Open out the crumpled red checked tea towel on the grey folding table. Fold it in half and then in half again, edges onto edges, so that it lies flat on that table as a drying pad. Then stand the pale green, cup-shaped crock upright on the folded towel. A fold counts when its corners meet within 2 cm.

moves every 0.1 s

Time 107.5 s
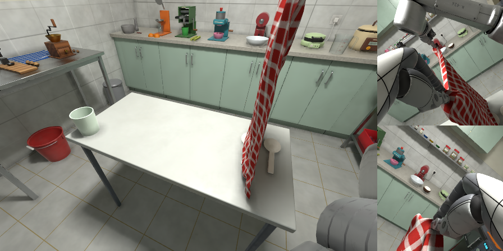C539 R575479408518591539537458583000t517541634i518556636m507548568r489547560e602501319 L538480325514594531461534414000t517457634i518443636m507451568r489453560e439478281 E479539

R457527514t506543475 L457527514497500501500t506457475e458517513
R458528513500500502500t506543475 L457528513497500501500t506457475
R460531513501499503500t506543475 L460531513497500501500t506457475
R462534513501499504500t506543475 L462534513497500502500t506457475
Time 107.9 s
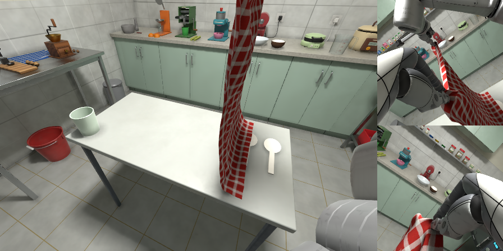C539 R557492414516591539538458582000t517541634i518556636m507548568r489547560e596503326 L520492331513595528461531413000t517457634i518443636m507451568r489453560e421487286 E479539

R464536512502500505500t506543475 L464537513497500502500t506457475
R465537511502500506500t506543475 L464538512497500502500t506457475
R465538511502499506500t506543475 L464538512t506457475
R465538511501499506500t506543475 L464538512497500501500t506457475
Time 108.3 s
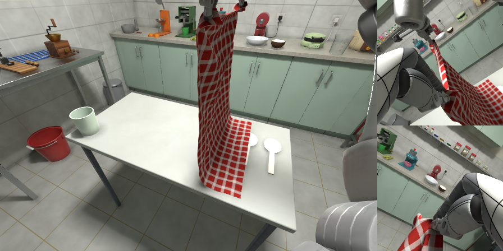C539 R542508420509591541541459582000t517541634i518556636m507548568r489547560e592509332 L505509337511596525461527412000t517457634i518443636m507451568r489453560e406498290 E479539

R465538511501500505500t506543475 L465538512497500501500t506457475
R466538512502500505500t506543475 L464538512497500502500t506457475
R466538511502499505500t506543475 L465538512497500502500t506457475e470527497
R466538511502499506500t506543475 L465538512497500501500t506457475
